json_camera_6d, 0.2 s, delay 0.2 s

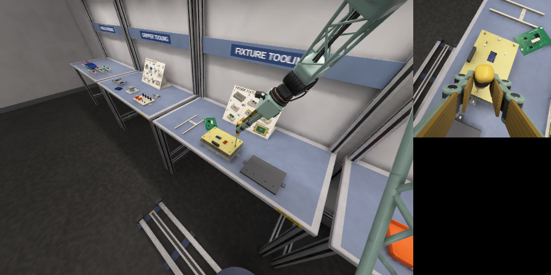R 198 -63 788, -47 46 76, 43 -63 65, 32. Camera 1590, 0 -73 -68
{"arm": {"position": [0.198, -0.063, 0.788], "rotation": [-0.771, -0.629, -0.096, 0.432, -0.628, 0.647], "gripper": 0.032}}

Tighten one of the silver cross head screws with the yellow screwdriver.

{"arm": {"position": [0.199, -0.074, 0.776], "rotation": [-0.767, -0.636, -0.084, 0.444, -0.621, 0.646], "gripper": 0.023}}
